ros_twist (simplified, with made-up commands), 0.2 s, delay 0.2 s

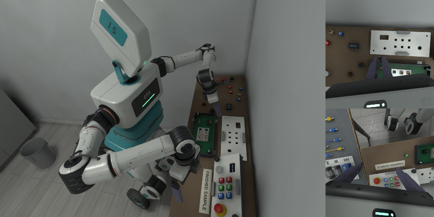R 466 -229 170, 0 0 -100, 0 100 0, 128. L 412 239 93, 24 13 -96, 49 -87 0, 15. Base. Camera 664 -516 868, -48 57 -67, 84 53 -16

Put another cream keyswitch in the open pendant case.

right_twist: {linear: {x: 0.000, y: 0.000, z: 0.000}, angular: {x: 0.00, y: 0.00, z: 0.00}}
right_gripper: {position: 0.128}
left_twist: {linear: {x: -0.068, y: -0.159, z: -0.068}, angular: {x: 0.00, y: 0.00, z: -0.41}}
left_gripper: {position: 0.008}
cmd_vel: {linear: {x: 0.000, y: 0.000}, angular: {z: 0.00}}
